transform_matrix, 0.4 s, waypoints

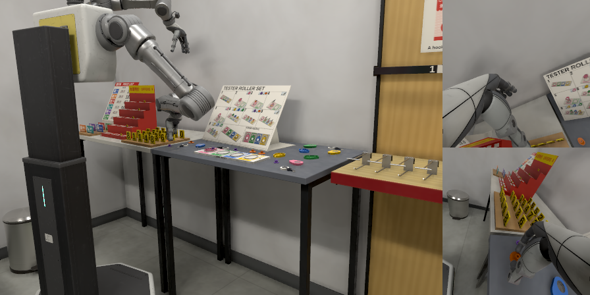R 425 -133 897, -9 8 -99, 70 71 0, 10, tips 17 33 123, 18 70 123, 7 48 70, -11 45 63. L 674 -41 1348, 0 0 -100, -100 0 0, 104, tips 9 10 133, 25 -112 135, 7 -113 135, -11 -113 131. Base. Camera -933 -1251 1196, 84 51 -19, 51 -86 -3
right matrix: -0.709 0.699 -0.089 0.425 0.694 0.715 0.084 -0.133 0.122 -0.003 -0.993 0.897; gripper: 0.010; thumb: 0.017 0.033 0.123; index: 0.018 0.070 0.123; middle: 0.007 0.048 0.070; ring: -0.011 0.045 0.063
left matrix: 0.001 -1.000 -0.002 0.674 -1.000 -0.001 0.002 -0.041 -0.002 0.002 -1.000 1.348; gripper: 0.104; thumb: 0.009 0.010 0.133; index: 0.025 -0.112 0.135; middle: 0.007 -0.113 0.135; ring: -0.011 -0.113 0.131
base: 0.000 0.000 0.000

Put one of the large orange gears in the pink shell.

right matrix: -0.615 0.785 -0.078 0.425 0.779 0.620 0.097 -0.228 0.124 -0.002 -0.992 0.917; gripper: 0.000; thumb: 0.017 0.039 0.120; index: 0.019 0.064 0.121; middle: 0.007 0.048 0.069; ring: -0.011 0.046 0.062
left matrix: 0.001 -1.000 -0.001 0.674 -1.000 -0.001 0.001 -0.041 -0.001 0.001 -1.000 1.348
